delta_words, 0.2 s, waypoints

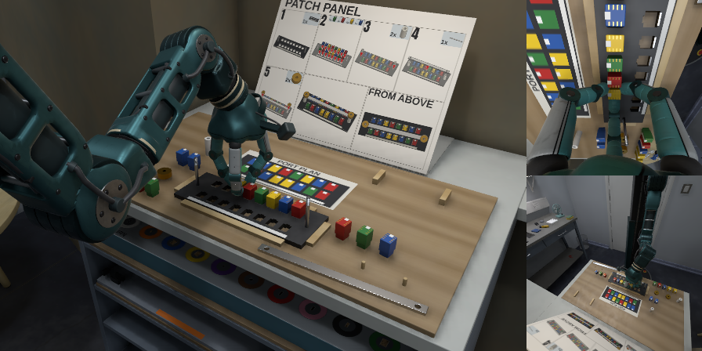R -41 425 700, -1 100 0, -90 0 -44, 15, tips 0 -17 152, 15 9 151, -11 6 149. Base. Camera 464, 0 51 86, 100 0 0

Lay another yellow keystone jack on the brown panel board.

R right 4 near 3 tipaway 0 close 15t500522488i475485483m520488487 B500500500
